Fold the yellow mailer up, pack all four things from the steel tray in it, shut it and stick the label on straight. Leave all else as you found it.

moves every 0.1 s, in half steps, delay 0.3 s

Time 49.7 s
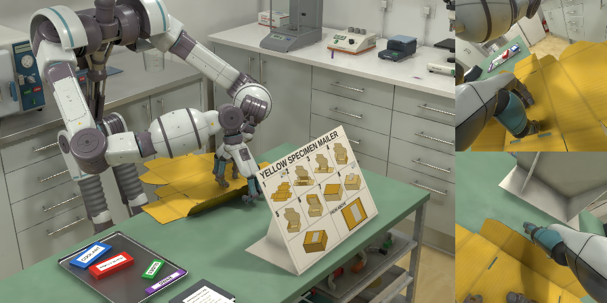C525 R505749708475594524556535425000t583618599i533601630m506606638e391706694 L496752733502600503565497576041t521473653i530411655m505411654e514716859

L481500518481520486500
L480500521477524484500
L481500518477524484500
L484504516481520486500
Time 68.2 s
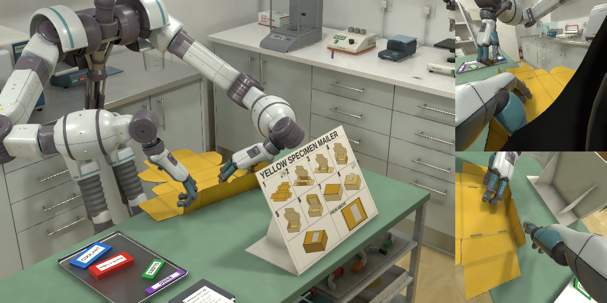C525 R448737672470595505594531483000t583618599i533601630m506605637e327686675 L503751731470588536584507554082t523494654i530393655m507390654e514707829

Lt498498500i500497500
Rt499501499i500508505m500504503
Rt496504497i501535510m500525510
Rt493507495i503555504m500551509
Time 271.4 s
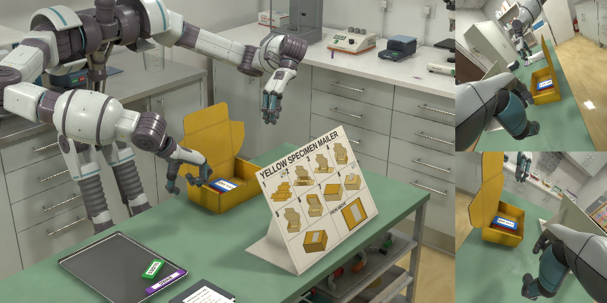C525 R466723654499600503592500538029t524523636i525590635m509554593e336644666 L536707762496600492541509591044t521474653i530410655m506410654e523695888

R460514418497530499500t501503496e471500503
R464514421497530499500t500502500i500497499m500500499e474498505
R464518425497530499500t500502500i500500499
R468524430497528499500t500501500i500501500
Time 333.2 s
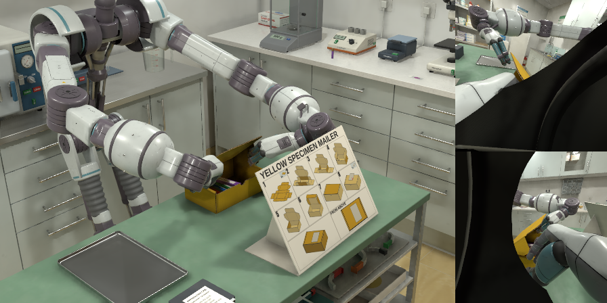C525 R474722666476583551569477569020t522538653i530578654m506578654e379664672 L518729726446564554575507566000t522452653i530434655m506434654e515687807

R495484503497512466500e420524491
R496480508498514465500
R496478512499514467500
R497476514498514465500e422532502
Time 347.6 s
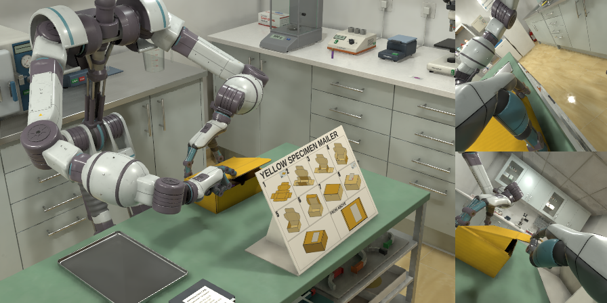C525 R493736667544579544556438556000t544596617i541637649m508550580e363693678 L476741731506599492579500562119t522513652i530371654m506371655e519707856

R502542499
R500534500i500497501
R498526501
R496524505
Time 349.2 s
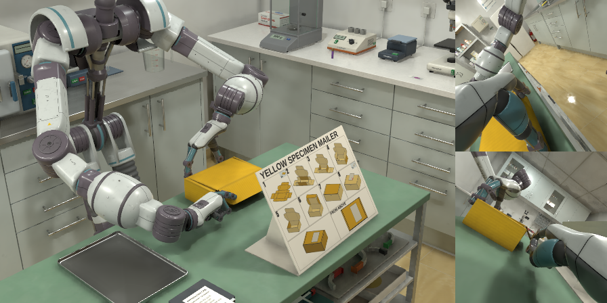C525 R492755668544578544556438554000t544596617i540639649m508550580e366703683 L476741731506599492579500562119t522513652i530371654m506371655e519707856

R492510506i501489503
R488510511 L500500500
R484504513
R486498514
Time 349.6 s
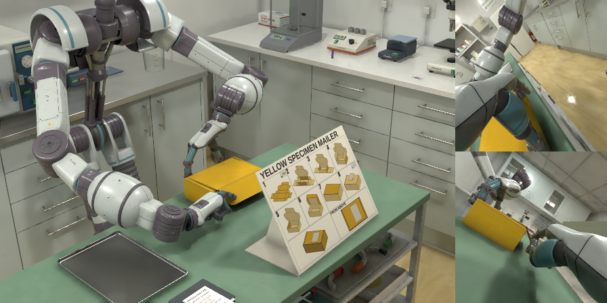C525 R492755668544578544556438555000t544596617i541637650m508550580e365703683 L476741731506599492579500562119t522513652i530371654m506371654e519707856

R486494514
R489488512 Lt499500500
Ri504499501 Lm497500500
Ri505501500 Lm496500500
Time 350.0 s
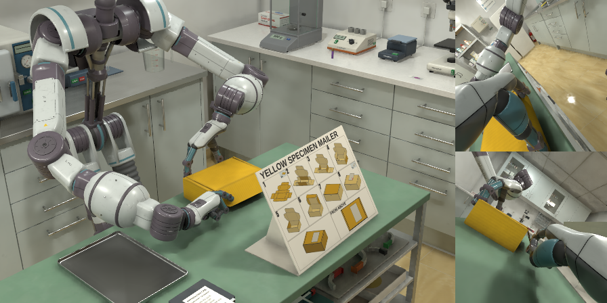C525 R489755670544579544557438554000t544596617i538631651m508550580e360704683 L476741731506599492579500561119t522513652i530371654m508371654e519707856

Ri505500500
Ri506500500 Lm495500500
Ri506501499 Lt498500500
R496506505i506502499 Lm495500500
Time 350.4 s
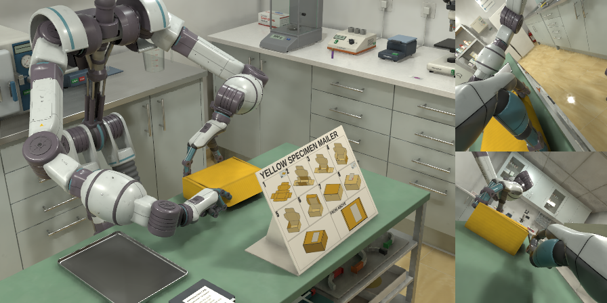C525 R488754671544579543557438554000t544596617i539630652m508550580e359703682 L476741731506600492579500561119t522513652i530371654m508371654e519707856

R496510508i505503499 Lm495500500
R492514510i505504499 Lm495500500
R492512513i506503498
R492510513i506502499 Lm495500500
R493506514i507501499 Lm494500500
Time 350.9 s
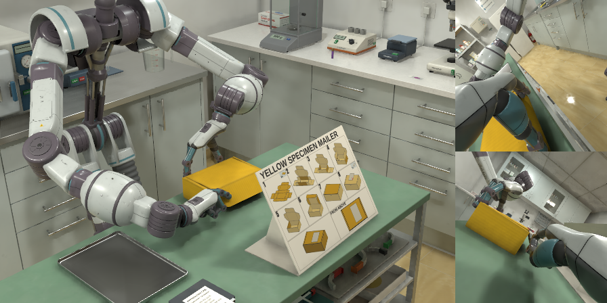C525 R488755671544579544557438554000t544596617i539634651m508550580e358704683 L476741731506600492580500560119t522513652i530371654m507371654e519707856

R492504513
hold
Ri508499500 Lt497500500
Ri509499500
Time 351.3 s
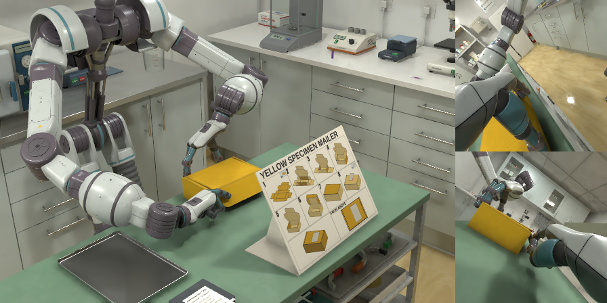C525 R487755672544578543558438553000t544596617i538637649m508550580e356705683 L475741732506600492580500560119t522513652i530371654m506371654e519707856

Ri509498500
R498506508
R503516505i510498500e514498500
R506524501i510497501e521500503 Lm494501500
R504528502e521502506 Lt497499500
R502526506 Lt497499500
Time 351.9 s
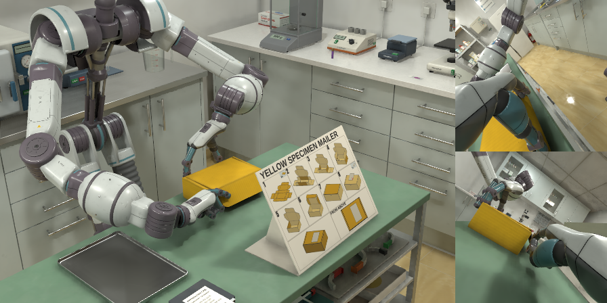C525 R487756672544578543558438553000t544596617i539638649m508550580e357704683 L475741732506600492580500560119t522513652i530371654m506371655e519707856

R499518513 Lt497499500m495500500
R497512517
Ri506490504
Ri506489504
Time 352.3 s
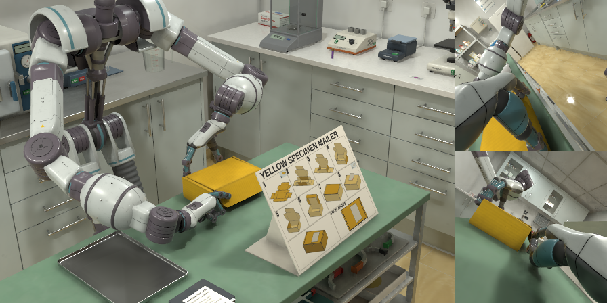C525 R487758671545577545557436552000t544596617i542644646m508550580e359705684 L475741732506600492580500560119t521513652i530371654m505371654e519707856

Ri506488504
Ri506487505
Ri506486505
R501506509i505485505
R502494506i505484505
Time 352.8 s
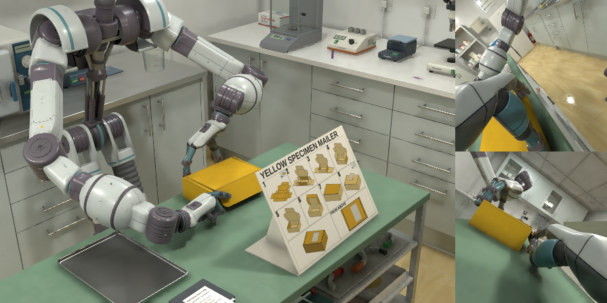C525 R487757672545577545557436552000t544596617i541642647m508550580e358705684 L475741732506600492580500560119t522513652i530371654m505371655e519707856

R503486505i505483505 Lt496498500
R501484504 Lm496500500
R498482504i505489503 Lt497499500
R495482503i504492502
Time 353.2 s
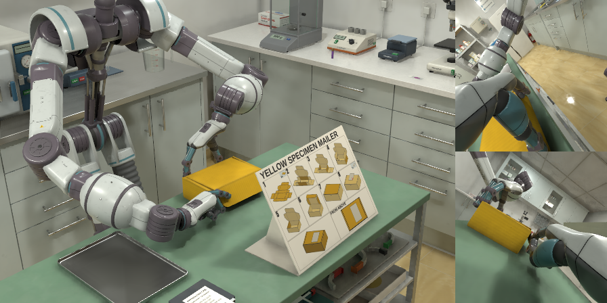C525 R488755672545578545557437553000t544596617i541634650m508550580e358704683 L475741732506600492580500560119t521513652i530371654m505370654e519707856

R493480504
R494482506i504499500 Lt500500499
R496490505i504501500
Ri504503499 Lt501501500
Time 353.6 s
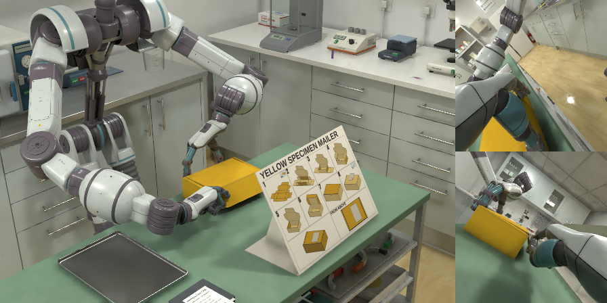C525 R488751672544579543557438554000t544596617i541625653m508550580e356703682 L476741731506600492580500560119t519512652i530371654m505370654e519707856

Ri503505499 Lt502501501m496502500
Ri503506498 Lm497502500
Ri502504499 Li500502500m499502500
Ri502503499 Li501500500m500501500
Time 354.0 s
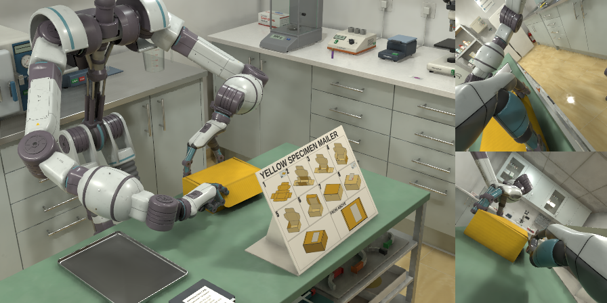C525 R487750672544579543557438555000t544596617i541630652m508550580e356702681 L476741731506600492580500560119t521513652i530371654m505370654e519707856

Ri502503499 Li500499500
Ri502503499 Lt500501500
Ri501502499
R499500503i501501499
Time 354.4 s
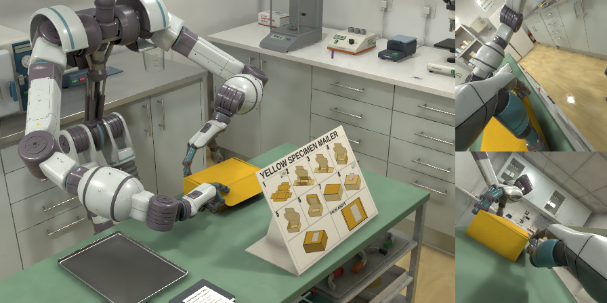C525 R487750672544579543556438555000t544596617i542635650m508550580e356702681 L476741731506599492579500561119t521512652i530371654m506370654e519707856

Ri500501500
Ri500499500
hold
hold
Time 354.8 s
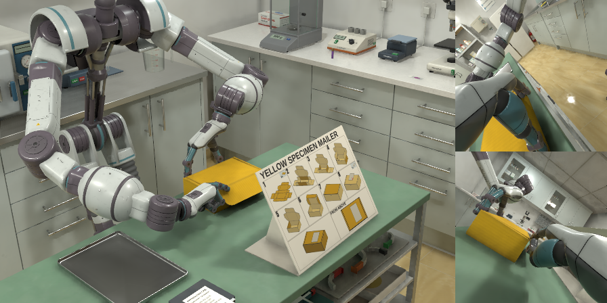C525 R487750672544579543556438555000t544596617i542638649m508550580e356702681 L476741731506599492579500561119t521513652i530373654m506370654e519707856

R507496493i500498501e509490496
R518488483i500497501e523486494
R532492469497502502500i499497501e545484496 Lm498501500
R544508461496502505500i499499500e564486503
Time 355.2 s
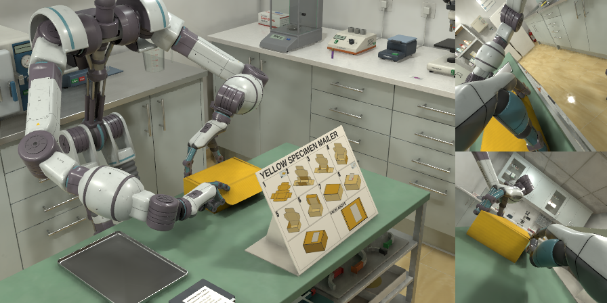C525 R487750672543579543556439555000t544596617i541638649m508550580e356702681 L476741731506599492579500561119t521513652i530373654m506370654e519707856

R547522459493502507500i499500500e577486507
R543532464493502507500e579488510 Lm500501501
R528526477493502504500i500501500
R512510489
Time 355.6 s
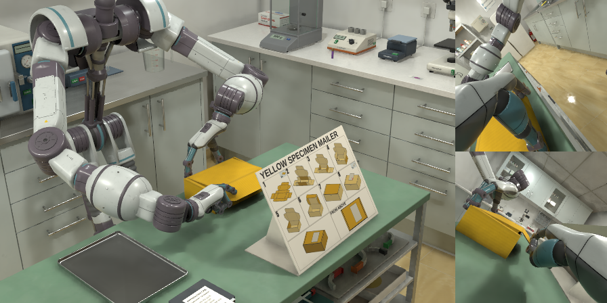C525 R495750665542581541558441556000t544596617i540635649m508550580e368699681 L476741731506599492579500562119t521513652i530373654m504371654e519707856

R499504498497500502500 Lm500501500
hold
R500500500 Lm501500499
R501504502
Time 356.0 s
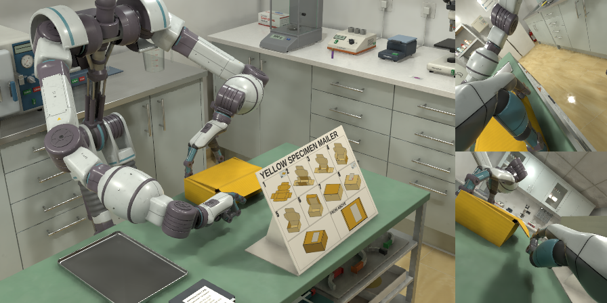C525 R498754662540583539560444557000t544596617i540636649m508550580e375698683 L476741731506599492579500562119t521513652i530373654m505372655e519707856

R498506504 Lm501499500
R492506506
R487504509
R489498512
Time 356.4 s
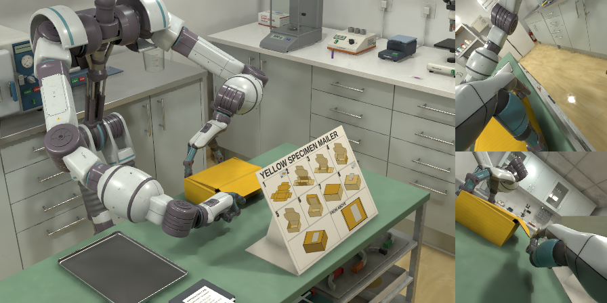C525 R498754662540583539560445558000t544596617i540636649m508550580e375698683 L476741731506599492579500562119t521513652i530373654m506371654e519707856

R494490513 L500500500
R499482513
R499478513i501500500
R496478515 Lm499499500
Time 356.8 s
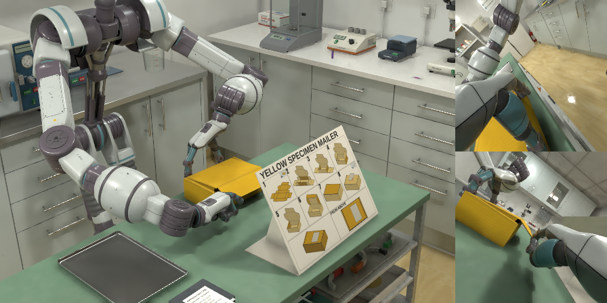C525 R496754664540583538560445558000t544596617i539636650m508550580e371699682 L476741731506599492579500562119t521513652i530373654m507371655e519707856

R492480513
R491484511i503501500 Lm498499499
R494492509 Lt498499500
hold
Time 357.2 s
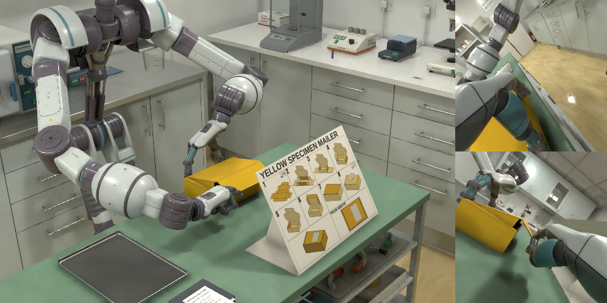C525 R496749666540583538560445557000t544596617i538635650m508550580e367698681 L476741731506599492579500562119t523513652i530373654m507371655e519707856

Ri504501499 Lt497499500m498499500
R499500503i504502499
Ri504502499
R496496508
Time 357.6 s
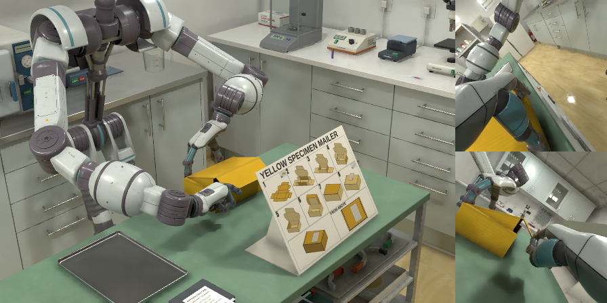C525 R495748667540583539560444557000t544596617i539635650m508550580e365698680 L476741731506599492579500562119t523513652i530373654m506371654e519707856

R491490511i504501499 Lt497499500
R487486516e473492492
R483486518 Lt496499499
R483490521
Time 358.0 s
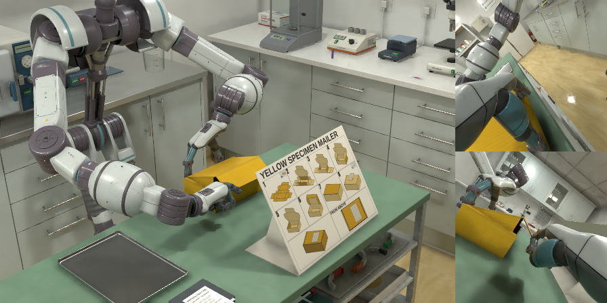C525 R494747668540583539561444557000t544596617i540636650m508550580e363698680 L476741731506599492579500562119t522513652i530373654m506371654e519707856

R481494522
R479496523 Lt496498500
R480496521 Lt496497501m498499501
R486498514 Lt497496501
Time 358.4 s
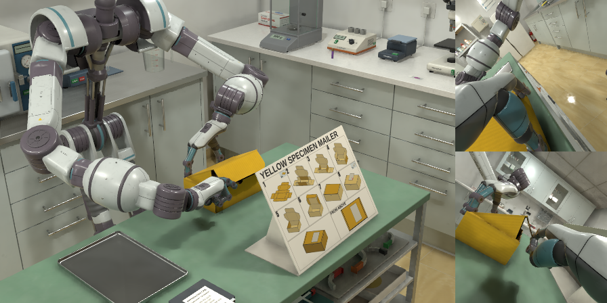C525 R491745672540583539561444557000t544596617i541636649m508550580e357697679 L476741731506599492579500562119t522513651i530373654m506371654e519707856

Lt497495501
R499500503 Lt498495501m499499500
Ri501501500 Lt498495501
Lm499499499
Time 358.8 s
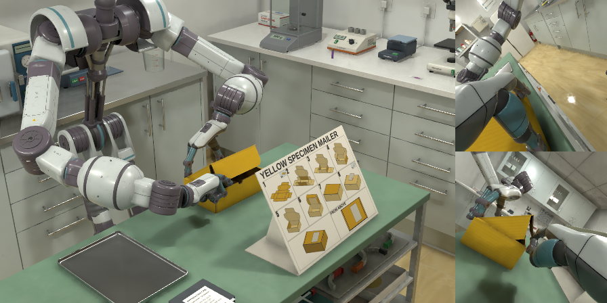C525 R488744674540583538560445557000t544596617i541636649m508550580e353697678 L476741731506599492579500562118t521510652i530373654m505371655e519707856

hold
Ri501500500 Lt498497500m500499499
Lt499498500
Lt499498501
hold
Lt499499500
Lt499502498
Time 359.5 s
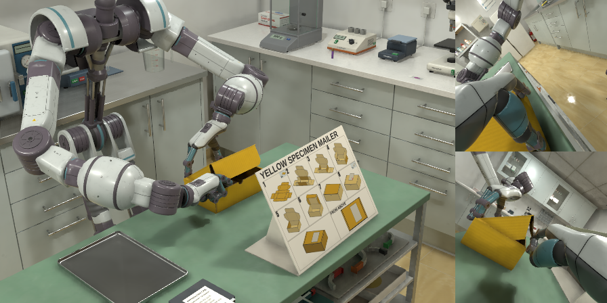C525 R488744674540583539560444557000t544596617i541637650m508550580e353697678 L476741731506599492579500562113t521505653i530373654m506370654e519707856

Ri501499499
Lt499501500m500500501
Ri500500499 Lt500499501
R502498499 Lt500499501m499500500
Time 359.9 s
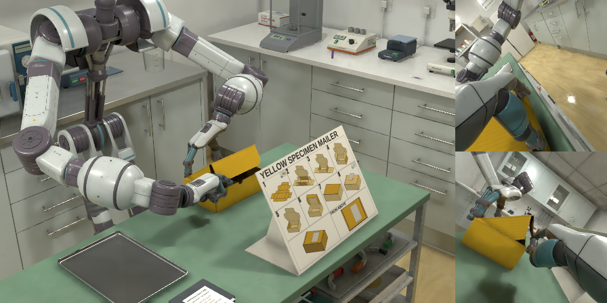C525 R488744674540583539560444557000t544596617i541636650m508550580e353697678 L476741731506599492579500562113t522505653i530373654m506370654e519707856

R511488488i501501500 Lt499501500
R521476477 Lt499500500
R526468473e534478494
R525468476i501498501e532478493
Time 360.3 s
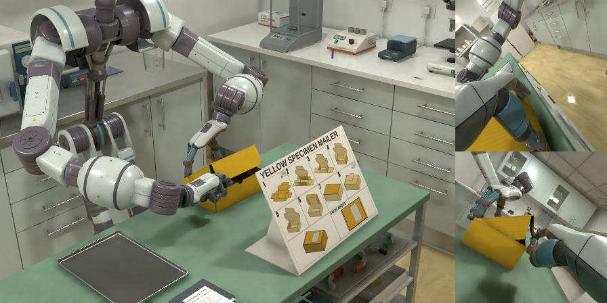C525 R489744674540583539560444557000t544596617i540635649m508550580e354697678 L476741731506599492579500562113t522505653i530373654m506371655e519707856

R520468479e526480495
R517472482e521484496 Lt500505499
R515468483i500500501e518482495 Lt500507499
R513468487i500501500e516484494
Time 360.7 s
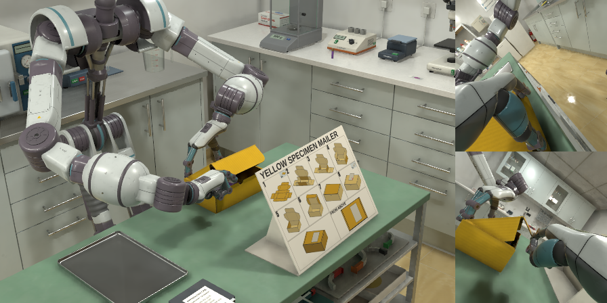C525 R494737669540583539560444558000t544596617i541636649m508550580e361693677 L476741731506599492579500562113t522505653i530373654m505370654e519707856

R509478492i499501500e508490497 Lt500503500
Re502496499 Lt500501500m501500500
hold
hold
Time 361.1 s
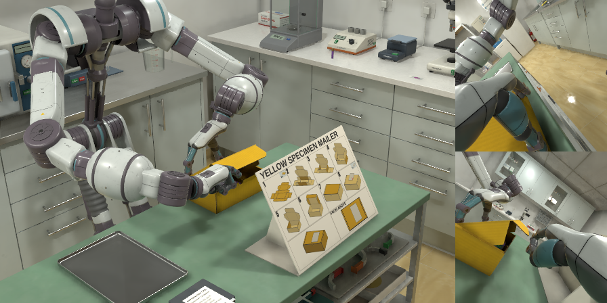C525 R496731666540583539560444558000t544596617i541635650m508550580e364690676 L476741731506599492579500562119t522512652i530373654m505370654e519707856

hold
R487490502506494506500
R476482507512490511500
R471480514514486514500
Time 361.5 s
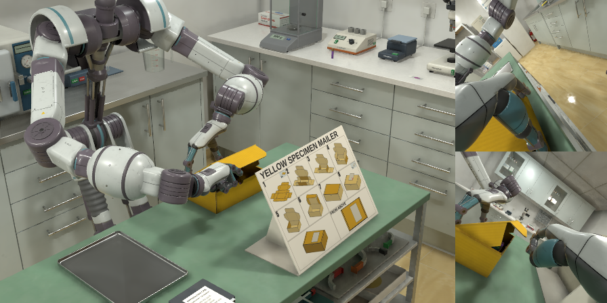C525 R496731666540583539560444558000t544596617i540636650m508550580e364690676 L476741731506599492579500562119t522513652i530373654m506370654e519707856

R473488525514486514500
R481498522
R487508513505496504500
R492522506
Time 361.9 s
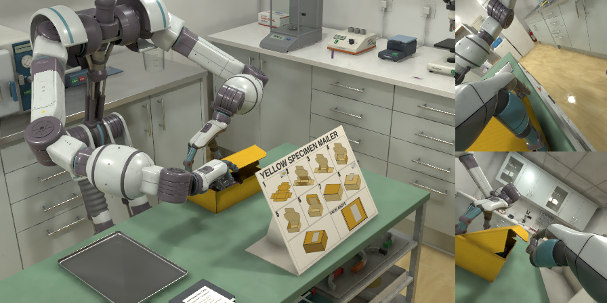C525 R492728668531583547560444558000t544596617i540636650m508550580e365688676 L476741731506599492579500562119t522513652i530373654m506370654e519707856

R494528506
R494530506e497506502
R496528508
R493524507
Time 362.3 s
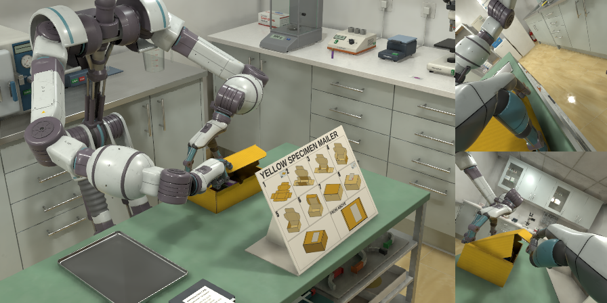C525 R489730671528582551559444558000t544596617i540636650m508550580e364690677 L476741731506599492579500562119t522513652i530373654m506370654e519707856

R491526511i501499500
R489522512 Lt499501500
R488520515i502499500
R488518515i502498500
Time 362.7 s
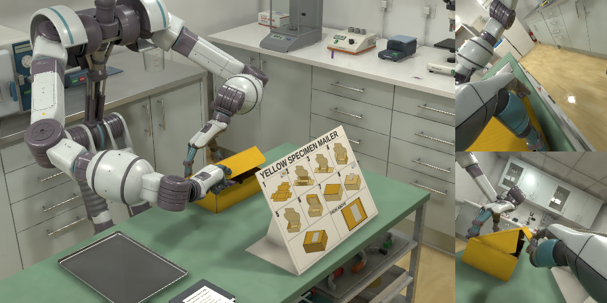C525 R487736673528581551560444557000t544596617i539637649m508550580e363692677 L476741731506599492579500562119t522513652i530373654m506370654e519707856

R489516512 Lm499500500
R491512511i502498501
R491508508i502497501 Lt498500500
Ri503497501
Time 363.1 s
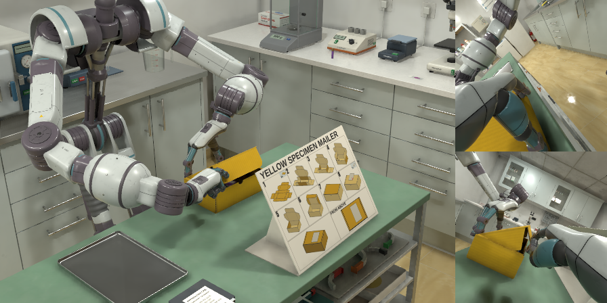C525 R486739675528581551560444557000t544596617i539637649m508550580e360694678 L476741731506599492579500562119t522513652i530373654m507371654e519707856

Ri503498501 Lm498500500
Ri503497501
Ri503498501
hold
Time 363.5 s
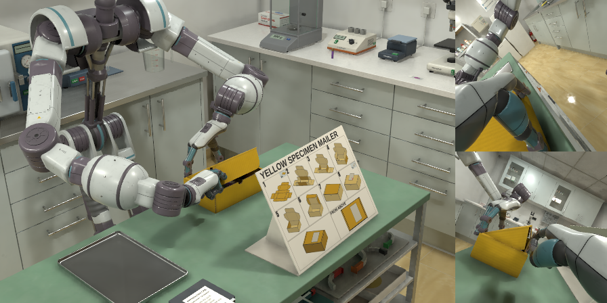C525 R484740676528581551560444557000t544596617i540636649m508550580e358695678 L476741731506599492579500562119t522513652i530373654m507371654e519707856

R498502504
R496504505 Lt498499500
R496510505
R499518503
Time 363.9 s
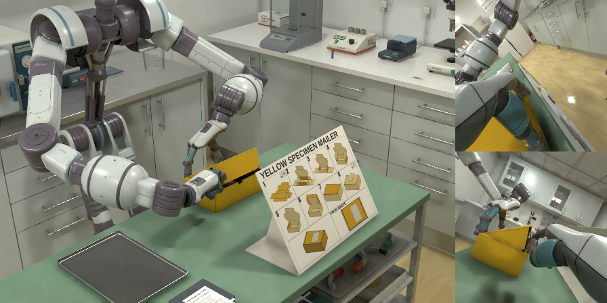C525 R484740676528581551560444557000t544596617i540636650m508550580e358695678 L476741731506599492579500561119t522513652i530373654m506371654e519707856

R501526502i502498501
R502530499
R502524499e508500502
Re504496499
